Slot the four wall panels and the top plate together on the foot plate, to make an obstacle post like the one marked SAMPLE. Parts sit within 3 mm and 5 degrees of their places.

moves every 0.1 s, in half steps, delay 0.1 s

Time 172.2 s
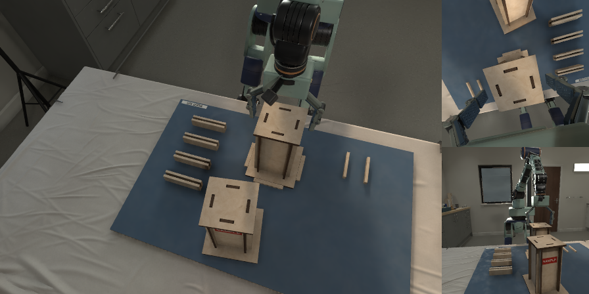C558 R528652362501600499405501532138e554533429

R500498500
R500488500
R500474500
R501458502
R500448503
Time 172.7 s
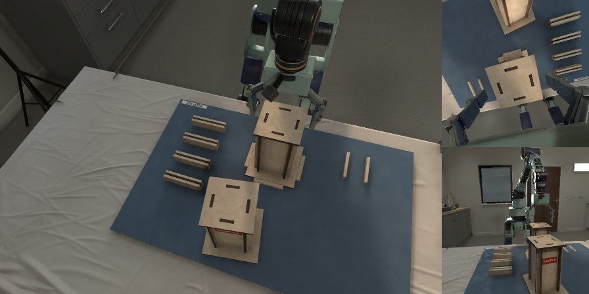C558 R528647362501600499405501532138e554530432

R502446509
R506446516
R510452528
R514458535
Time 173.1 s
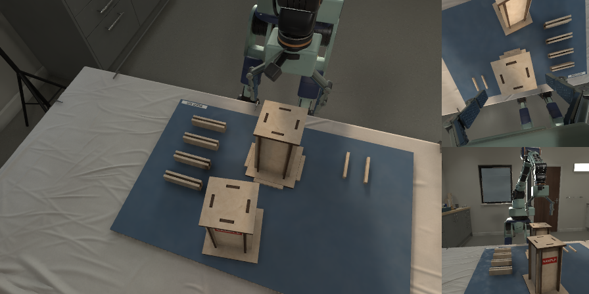C558 R529635365500600498405501532138e554525440

R515462540
R515466543
R512476537
R510486525
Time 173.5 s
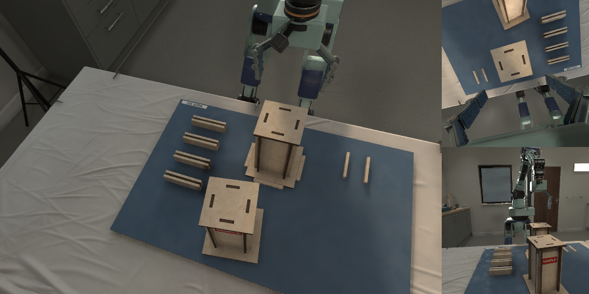C558 R532628374500600498405501532138e554519450

R505494512
R501498504
hold
hold
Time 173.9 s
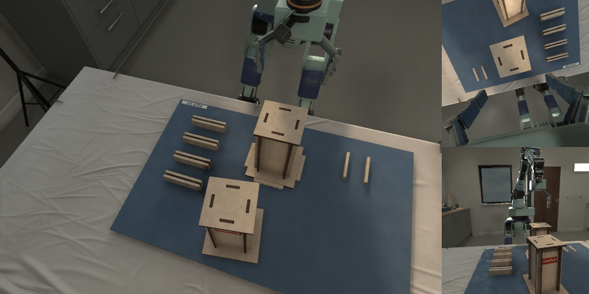C558 R533627376500600499405501532138e554518452

hold
hold
hold
hold
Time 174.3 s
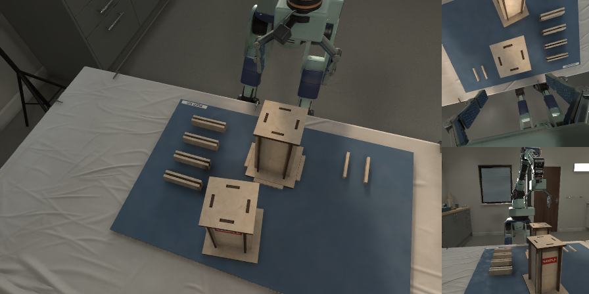C558 R533627376501600499405501532138e554518452

hold
hold
hold
hold
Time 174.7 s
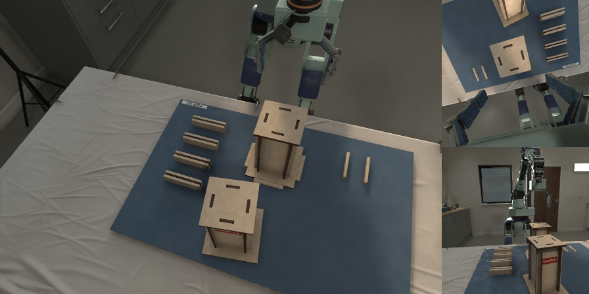C558 R533627376501600499405501532138e554518452

done
